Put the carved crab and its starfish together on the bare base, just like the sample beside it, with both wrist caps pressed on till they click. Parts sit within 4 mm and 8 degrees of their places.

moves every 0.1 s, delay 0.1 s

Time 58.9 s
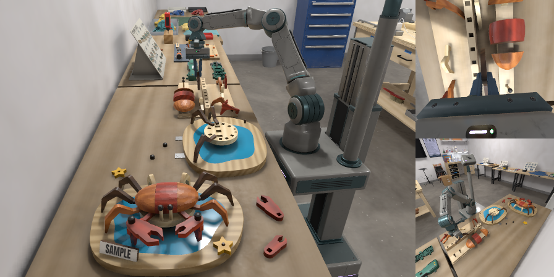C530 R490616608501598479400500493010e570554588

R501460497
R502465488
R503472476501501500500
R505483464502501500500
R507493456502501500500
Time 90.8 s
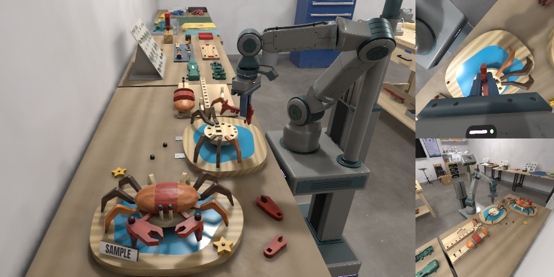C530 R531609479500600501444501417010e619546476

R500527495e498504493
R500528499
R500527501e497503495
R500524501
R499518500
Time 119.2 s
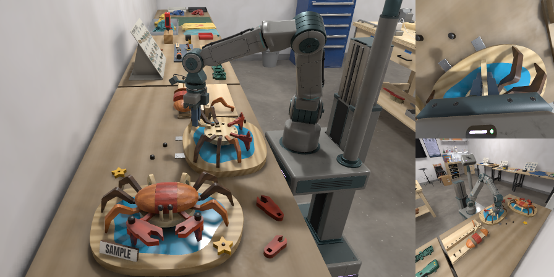C530 R491627501500600500535500594010e572543482

hold
hold
R500501500500500500514
R500501500500500500510
hold
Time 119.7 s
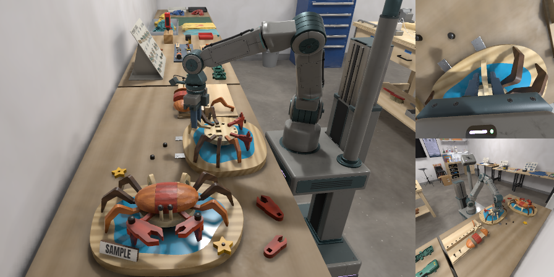C530 R491628501500600500535500594023e572543482

hold
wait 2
R501492501
R501483500
R501473500
R501467501
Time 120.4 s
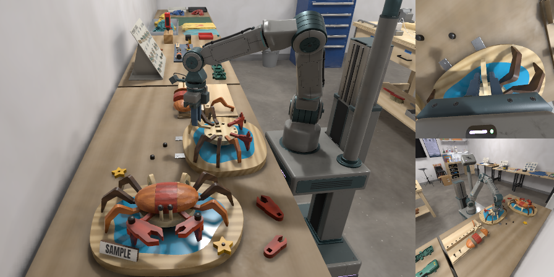C530 R491625501500600500535500594020e573542483

R505467509501500501500
R509472519501500502500
R514486530501499503500
R517499539501499504500
R519505543502499504500
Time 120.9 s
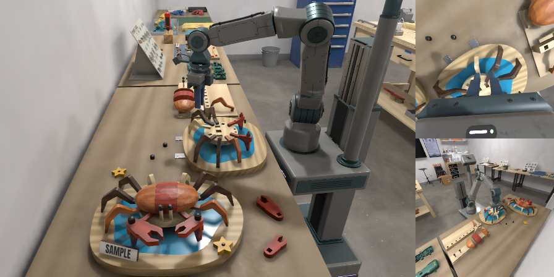C530 R494611508497600501535500594020e581537490

R520504544502499504500
R520504544502499504500e518494514
R520505543502499504500
R520505542502499504500
R519504542502499504500e510499501
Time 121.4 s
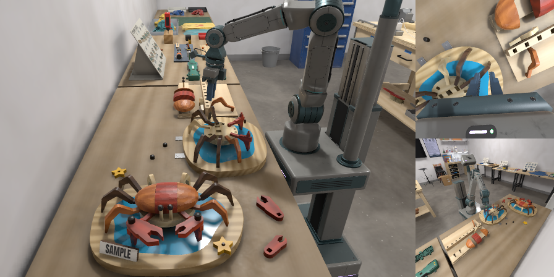C530 R504614530489599503533501594020e591533499

R519504543502499505500
R519504542502499505500
R520504542501498504500e503498504
R519506542501499504500
R513513535502499503500
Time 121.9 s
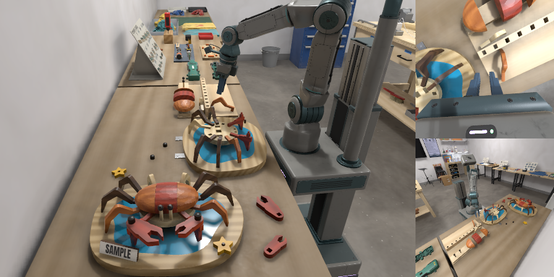C530 R515616552481598505530501595020e595532501

R508520526502499502500
R501521515501500501500
R498518506
R498510501
hold
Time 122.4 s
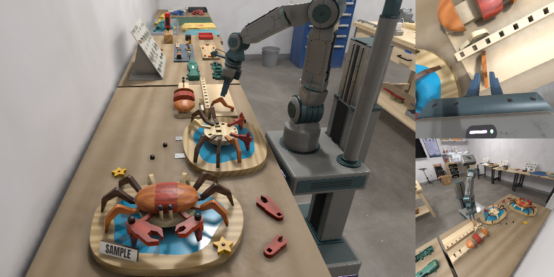C530 R518624564477597506530501596020e593530510

hold
hold
R499503500
R498506500
R498509501
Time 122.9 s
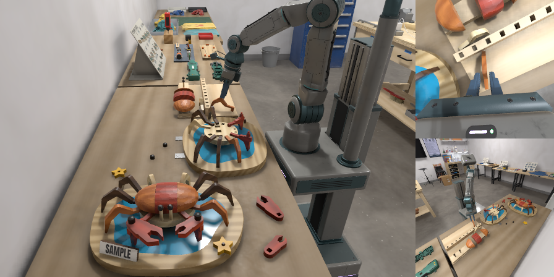C530 R518626564477597507530500596020e593529511

R497510501
R497512501
R497512501500500501500
R498510501
R498507500
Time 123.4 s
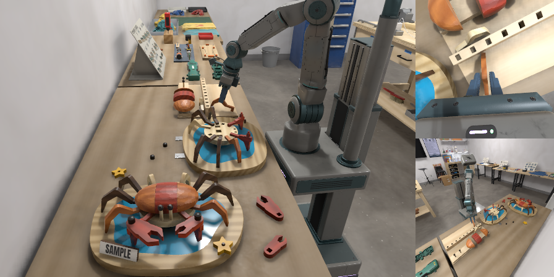C530 R516632564476597507530501596020e591529517

hold
R499501501
hold
R500500500501500500480
hold
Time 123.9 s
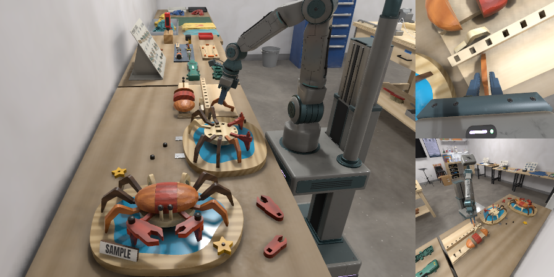C530 R516633565476597507530501596020e591528519

hold
hold
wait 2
R500494500
R501486500
R501477500e503503479
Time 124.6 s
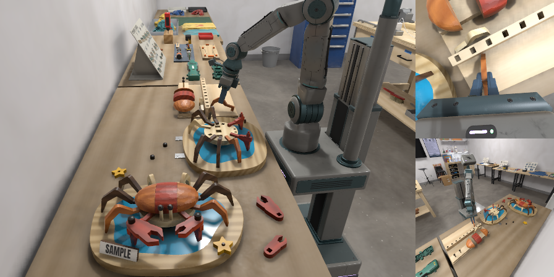C530 R516633564476597507530500596010e591529518

R502471499
R502465499
R503462498
R503461497e505505478
R502463495499501499500
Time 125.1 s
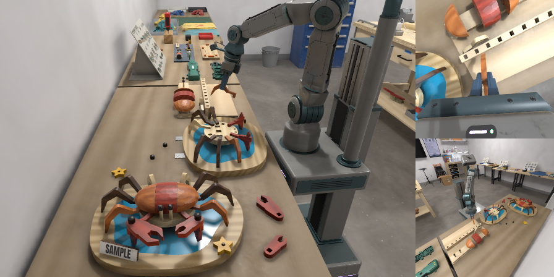C530 R517615564476597508529500596010e594530506

R502472492499506499500
R501483489498511499500
R501492486497515499500
R501496485497517498500e495507482
R501498484497518498500
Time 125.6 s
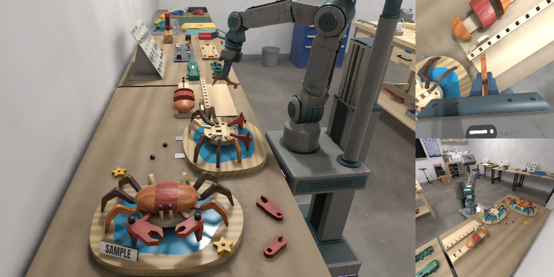C530 R518604559479597508542502591010e595533497

R500498483497518498500
R500499483497517499500
R500499483497517499500e494509480
R500500482497517498500
R500499482497517498500
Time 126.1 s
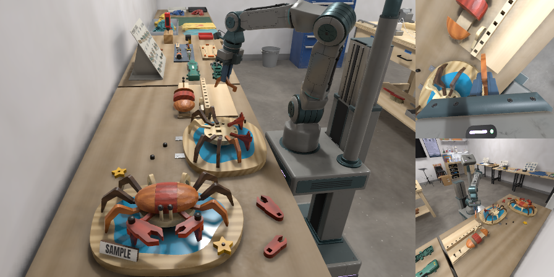C530 R518603550484598509569505573010e593537487

R501499482497517498500
R501499482497518498500
R500500482497518498500e492512481
R500499482497517499500
R500499481497517499500
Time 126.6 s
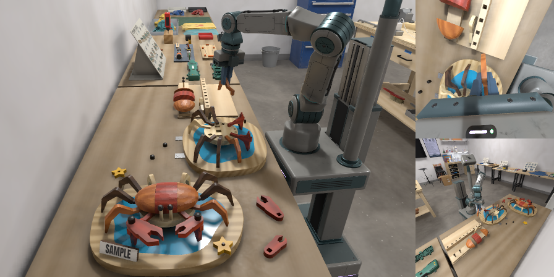C530 R518603540491599508590505544010e589543477

R501499481497517498500
R501499482497517498500
R501499482497517498500e492514483
R500499482497518499500
R499500482497518498500
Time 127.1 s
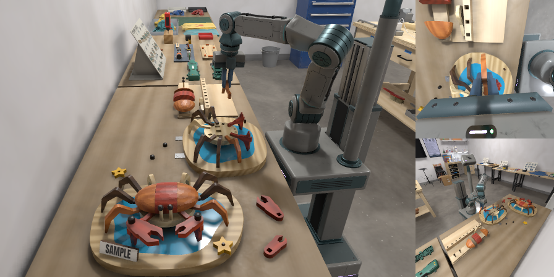C530 R519602530496600505599504514010e586549469

R500500482497517498500
R501502484497517498500
R501504485497517499500
R500507488497516499500e492513488
R500514490498511499500
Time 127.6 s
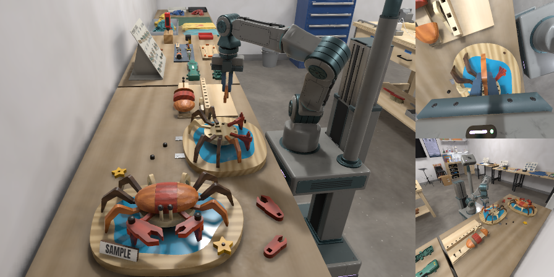C530 R519603521499600501598501483010e583556462

R500522492
R501526495
R500527498e499508493
R500526500
R500523500
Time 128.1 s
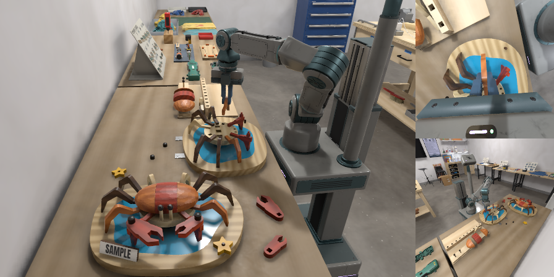C530 R519615519500600500597500476010e581561457

R500518500
R500513500
R500507500
hold
hold
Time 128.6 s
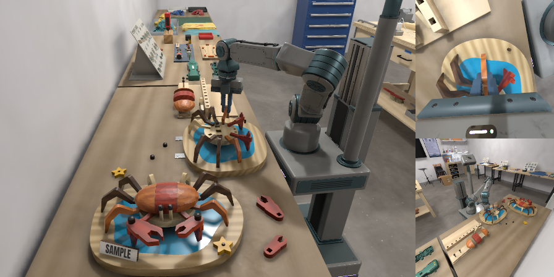C530 R519623519500600500597500476010e580562456

R500500500
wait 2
R499501501
R499502501
R500503500
R501503500e499504496
R500503500
R500503500
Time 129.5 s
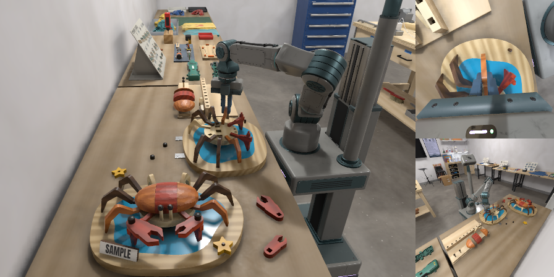C530 R518624519500600500597500476010e580563456

R500504500
R500504500
R500503500
R500503500
R500503500
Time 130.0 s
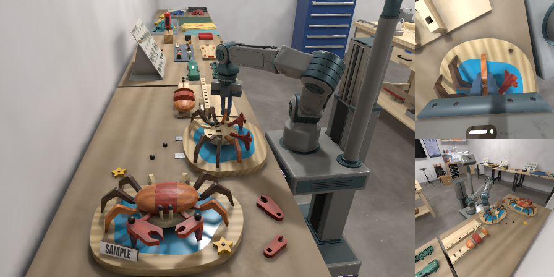C530 R518626519500600500597500476010e579564455

hold
R500501500
hold
hold
R500501500500500500515
R500501500500500500510
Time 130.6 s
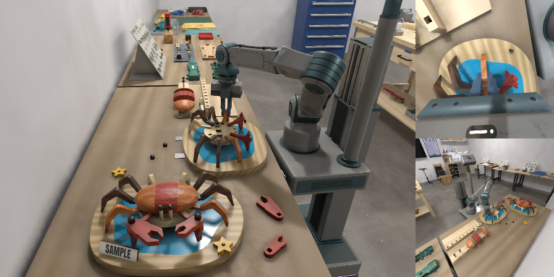C530 R518626519500600500597500476013e579564455

R500500500
hold
hold
hold
R500492500
R500484501
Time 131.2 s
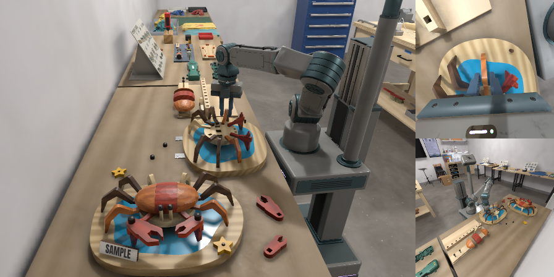C530 R518627519500600500597500476020e579564455

R500474501
R498468503500499500500e502493506
R492472514501496500500
R485482528502494500500
R480494538502492500500
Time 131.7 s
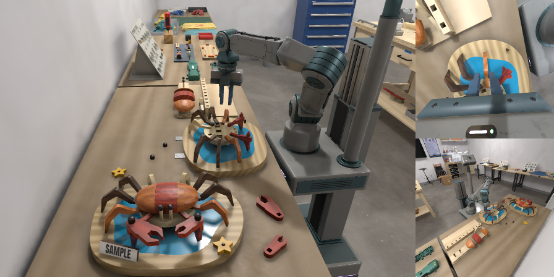C530 R517614521500600501598501478020e579560459

R479502541502490500500e471483528
R478506541502490500500
R477506542503490500500
R478506542503490500500e471490531
R478507542503490500500
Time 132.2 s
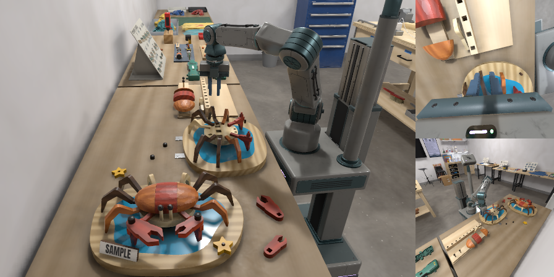C530 R506614541500600504600500495020e565551474

R477507543502490501500
R478508542502490501500e472498531
R483514535502492500500
R487521524502495500500
R493522514501497501500
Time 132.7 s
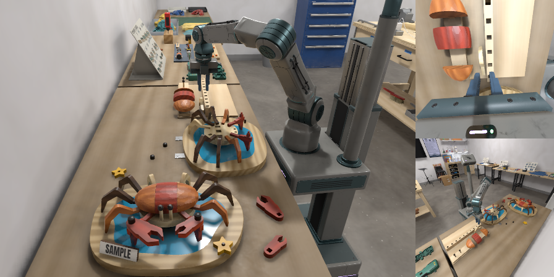C530 R496619562499600508599500512020e550549490

R497519506
R500511501
hold
hold
hold
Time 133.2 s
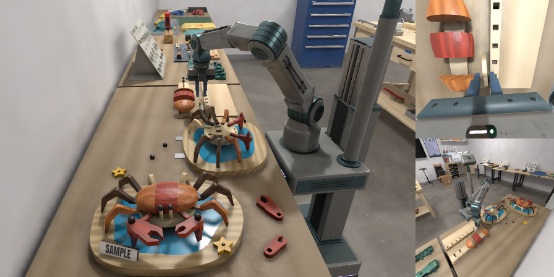C530 R494626566498600508599500514020e546551492

R500503500
R500507500
R500511501501501500500
R500512501
R501511501
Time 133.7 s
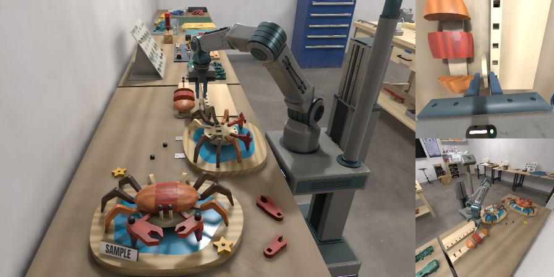C530 R494629566498600509599500514020e545551492

R501509501
hold
hold
hold
R500501500500500499480
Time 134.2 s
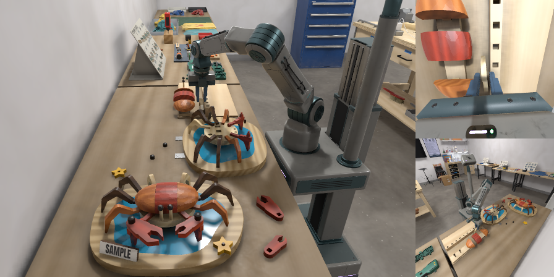C530 R494632567498600509599500513020e544552492

hold
hold
hold
hold
hold
R500494500
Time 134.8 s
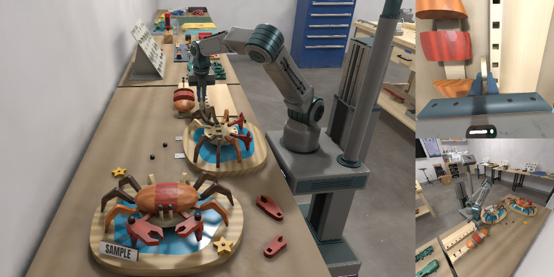C530 R494632567499600509599499513010e544553492

R500486500
R500476500
R500470500
R500465500
R501461501
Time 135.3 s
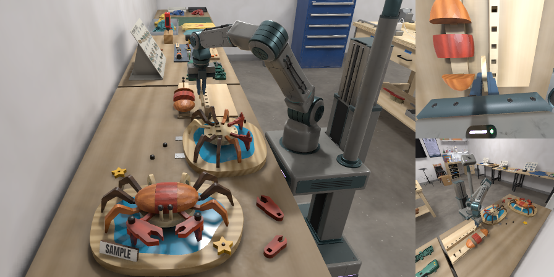C530 R494624566499600509599500514010e547550492

R500460500
R499461499
R499468493500497500500
R500475487499492499500
R500485480499487498500
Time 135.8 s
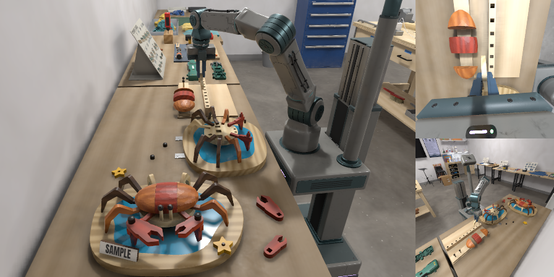C530 R494604566499600510599500515010e552546493

R499493476499484497500
R499498473498483497500e512497493
R499500472498483497500
R499500472498483497500
R500500472498482497500
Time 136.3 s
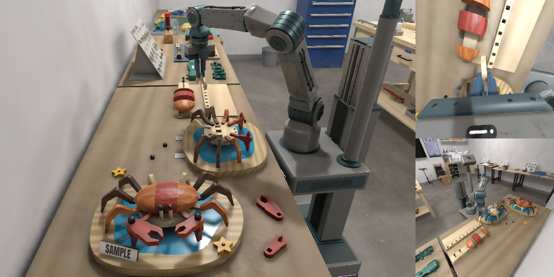C530 R494600552501600507590496544010e559544491

R500500473498482497500
R499500472498482497500
R499500472498483497500
R499500472498483497500
R499500472499483497500
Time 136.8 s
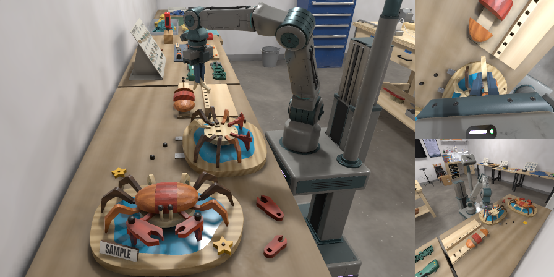C530 R493600539504600505573493568010e566541490

R499500472499482497500
R500500472498482497500
R500500472498483497500
R500500472498483497500
R499500472498482497500
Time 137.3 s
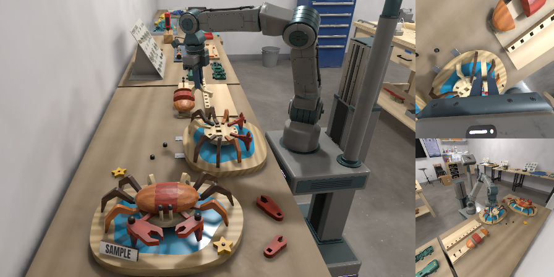C530 R493600522509600504545492589010e570540489

R499500473498482497500
R500500473498483497500
R500500472498483497500
R499499473498483498500
R499499472499483498500
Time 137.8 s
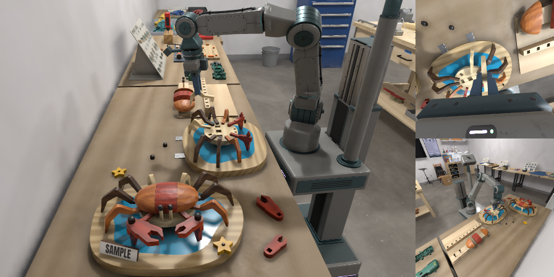C530 R493600508513599505515494599010e571540488

R500500472499482497500
R499500472498482497500
R499499473498483497500
R499499473498483497500
R499500473498483497500
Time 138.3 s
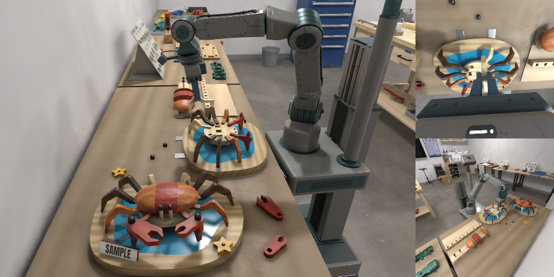C530 R492600495515599506486496599010e571541486

R499501474498483497500
R500502475498483497500
R500507478499485498500
R500513482499488498500
R500520488499493499500
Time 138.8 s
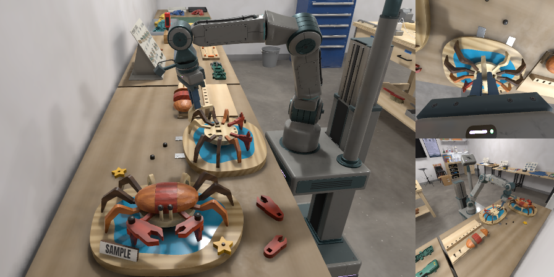C530 R492602481518598509455500589010e569544483

R500525494e499503496
R500528498
R500528500
R500527500
R500524500
